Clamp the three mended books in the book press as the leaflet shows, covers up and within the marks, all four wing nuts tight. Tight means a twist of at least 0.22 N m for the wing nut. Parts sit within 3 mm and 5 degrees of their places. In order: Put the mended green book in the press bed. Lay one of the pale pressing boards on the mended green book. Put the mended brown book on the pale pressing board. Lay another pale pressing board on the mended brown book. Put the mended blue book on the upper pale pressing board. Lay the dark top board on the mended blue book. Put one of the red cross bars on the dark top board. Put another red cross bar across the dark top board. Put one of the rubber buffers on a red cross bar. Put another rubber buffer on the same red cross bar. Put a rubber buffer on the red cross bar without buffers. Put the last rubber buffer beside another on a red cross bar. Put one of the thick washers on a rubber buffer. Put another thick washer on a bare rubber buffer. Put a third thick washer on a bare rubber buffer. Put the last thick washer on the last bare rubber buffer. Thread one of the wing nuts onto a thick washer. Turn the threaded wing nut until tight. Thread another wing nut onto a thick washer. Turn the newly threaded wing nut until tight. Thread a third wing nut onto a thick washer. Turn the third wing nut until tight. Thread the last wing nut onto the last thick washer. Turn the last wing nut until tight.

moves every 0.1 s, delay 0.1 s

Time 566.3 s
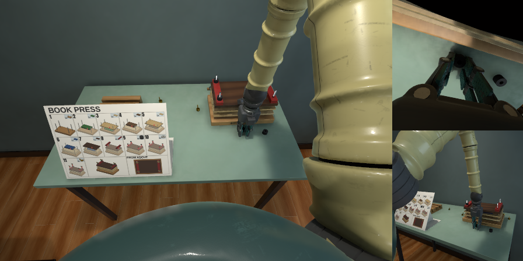C552 R555676391500600500600500506023e550502361 E486552

hold
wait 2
R500488500
R500475500
R500463499
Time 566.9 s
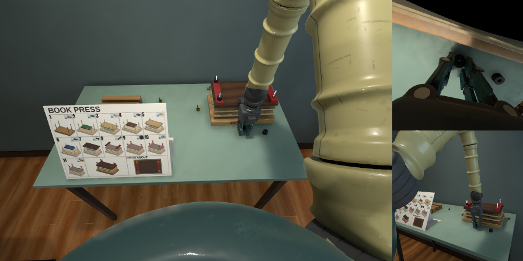C552 R555673391500600500600500506022e550501359 E486552

R500456499
R500453501
R502455504
R505458510e492475475
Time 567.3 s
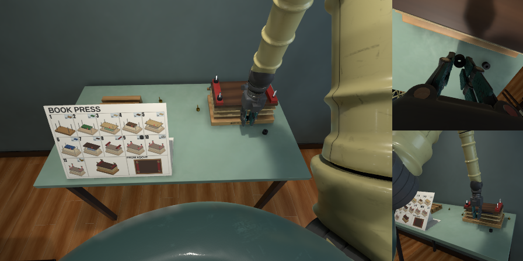C552 R556654391500600501600500506022e549486348 E486552

R508461516e494480479
R510465523e498486485
R511469528e501492491
R514472531e503496496
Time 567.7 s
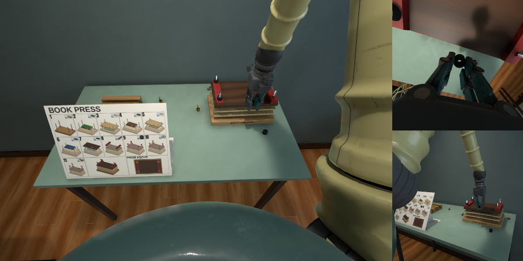C551 R559637400500600500600500506022e547477339 E486552

R515475533e506499499
R518480535
R521485537
R521491537
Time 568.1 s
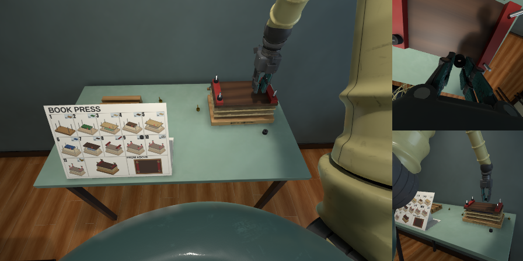C551 R567627415500600500600500506022e550477339 E486552

R522497537
R523497539
R523497539
R521500534
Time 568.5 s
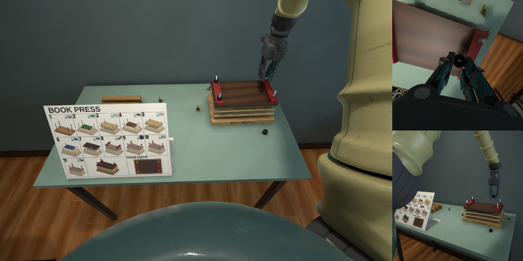C552 R577625432500600500600500506022e556483345 E486552

R517506527
R510511517
R505512509
R501508502
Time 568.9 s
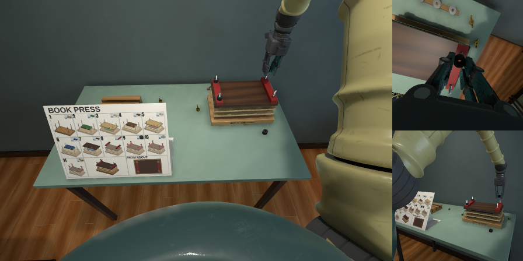C552 R583628442500600500600500506022e560492352 E486552

hold
hold
hold
R500500500
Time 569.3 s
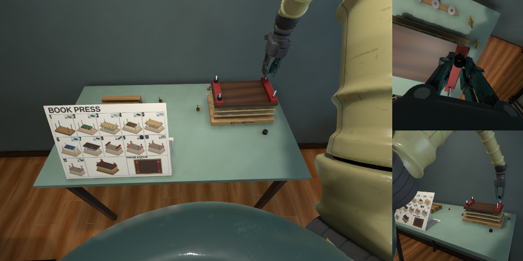C552 R584629442500600500600500506022e561493354 E486552

hold
hold
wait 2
R501499499
R503499498
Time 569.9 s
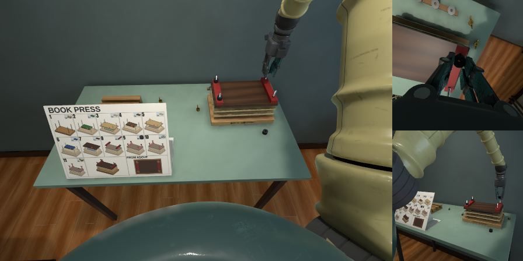C552 R584629442500600500600500506022e561493354 E486552

hold
hold
hold
hold
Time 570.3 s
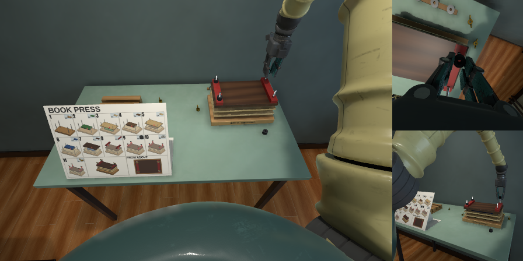C552 R585629442500600500600500506022e562493353 E486552

hold
R500500499
hold
R500501499
R500502499
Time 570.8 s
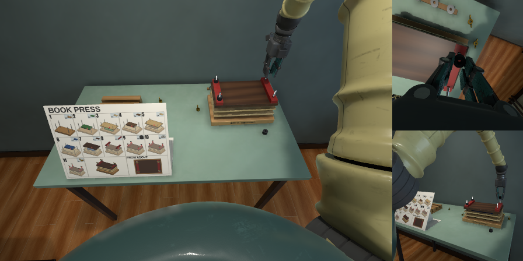C552 R585630442500600500600500506022e562493353 E486552

R500503499
R500504499
hold
hold
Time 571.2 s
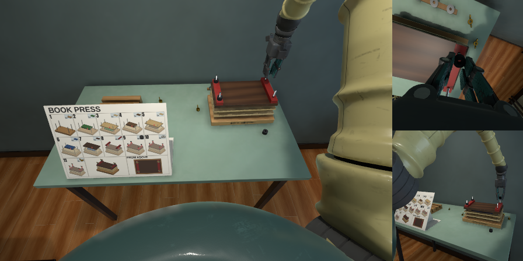C551 R585630442500600501600500506022e562493354 E486552

hold
R500501499
R500499499
R500498500
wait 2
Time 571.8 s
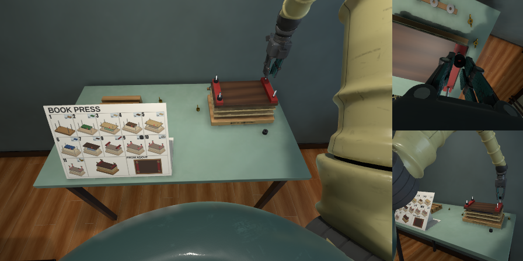C552 R585630442500600500600500506022e562493353 E486552

R499499500
hold
hold
R499499500
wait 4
R500500500
R500501501
R499502500
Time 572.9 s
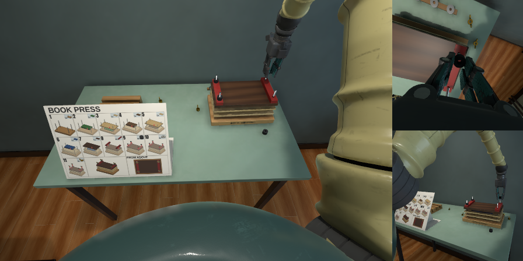C552 R585630442500600500600500506022e562493354 E486552

R499503500
R499503499
R499503499
hold
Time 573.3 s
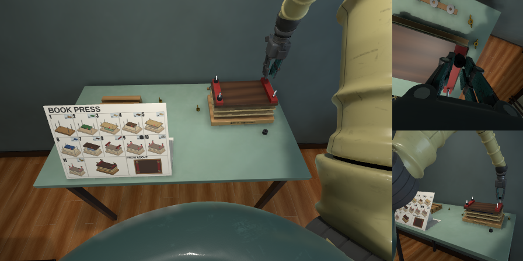C552 R585631442500600500600500506022e562494354 E486552

hold
hold
R500502500
R500506500
R500508500
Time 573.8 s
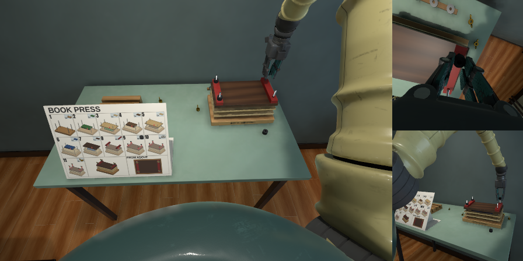C552 R585632442500600500600500506022e562495355 E486552

R500508500
R500507499
R499506499
R499505499
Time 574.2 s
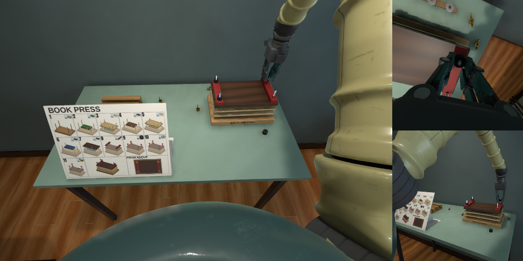C552 R585636442500600500600500506022e562497356 E486552

R499504500
R500503500
R500503500
R499502499
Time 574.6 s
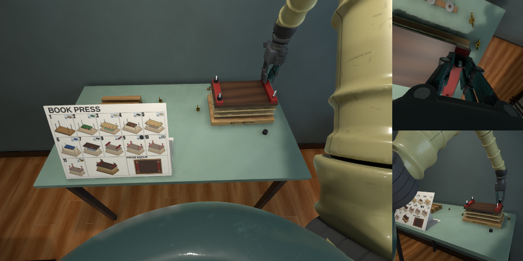C552 R585638442500600500600500506022e562498357 E486552

R499502499
hold
hold
hold
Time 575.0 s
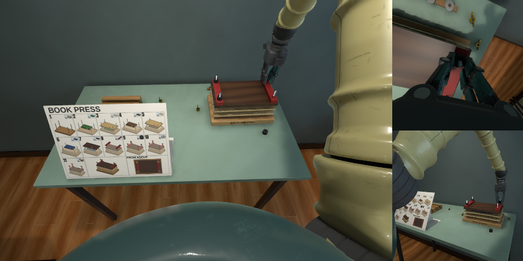C552 R585639442500600500600500506022e562498357 E486552

R500501500
R500502500
hold
hold
hold
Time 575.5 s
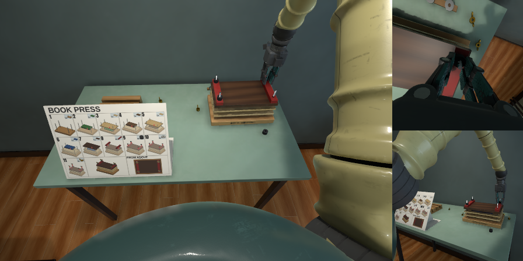C552 R585640442500600500600500506022e563499358 E486552

hold
hold
R499499499
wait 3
R500500500500500500521
hold
hold
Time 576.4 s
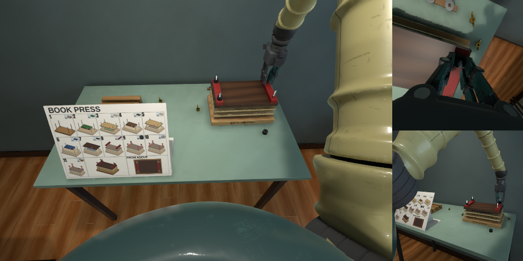C552 R585640442500600500600500506025e563499358 E486552

R499499499
hold
hold
hold
R500488500
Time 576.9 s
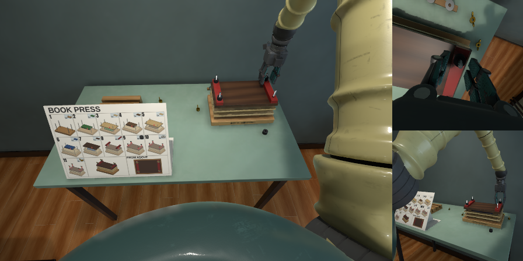C552 R585639442500600500600500506044e563498358 E486552

R500475499
R498466492
R497464483
R497473471e492471476
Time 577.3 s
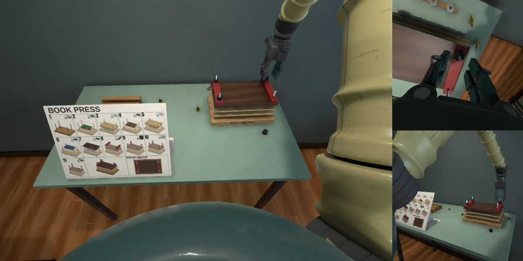C552 R584631441500600500600500506044e562493353 E486552

R497485461e493473476
R497496456e497476477
R497501454e500479478
R497503452
